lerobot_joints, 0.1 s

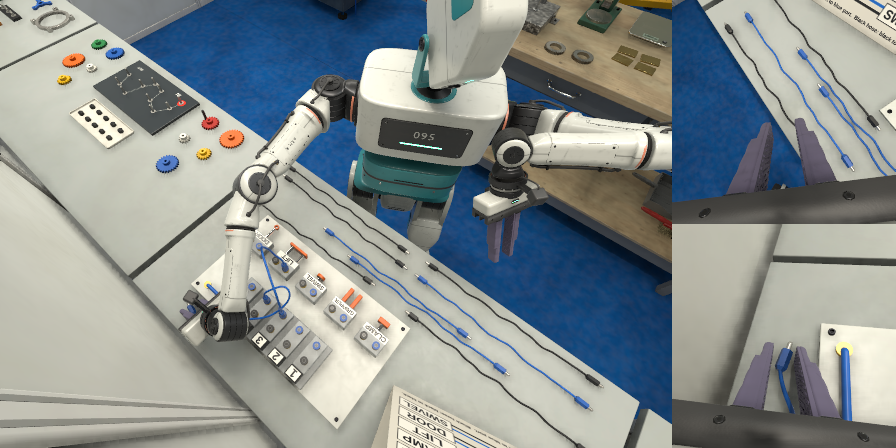R joints 88 24 -125 36 -103 90 136, 569 -517 870, -20 -70 -69, -88 43 -18, 27. L joints 132 45 -102 141 -80 96 -54, 343 219 1057, 39 28 -88, 57 -82 0, 28. Torso joints 350. Base. Camera 737 -92 1767, -48 -9 -87, -19 98 0
{"right_j1.pos": 87.8, "right_j2.pos": 24.2, "right_j3.pos": -124.8, "right_j4.pos": 36.0, "right_j5.pos": -102.7, "right_j6.pos": 90.2, "right_j7.pos": 135.5, "right_grip.pos": 21, "left_j1.pos": 132.2, "left_j2.pos": 44.6, "left_j3.pos": -102.3, "left_j4.pos": 141.2, "left_j5.pos": -80.0, "left_j6.pos": 96.5, "left_j7.pos": -54.0, "left_grip.pos": 22, "t1.pos": 349.9, "forward.pos": 0.0, "left.pos": 0.0, "turn_left.pos": 0.0}

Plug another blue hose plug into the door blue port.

{"right_j1.pos": 87.2, "right_j2.pos": 23.7, "right_j3.pos": -124.6, "right_j4.pos": 34.7, "right_j5.pos": -102.3, "right_j6.pos": 90.0, "right_j7.pos": 134.7, "right_grip.pos": 0, "left_j1.pos": 132.1, "left_j2.pos": 44.5, "left_j3.pos": -102.3, "left_j4.pos": 141.0, "left_j5.pos": -80.0, "left_j6.pos": 96.5, "left_j7.pos": -54.1, "left_grip.pos": 22, "t1.pos": 349.6, "forward.pos": 0.0, "left.pos": 0.0, "turn_left.pos": 0.0}
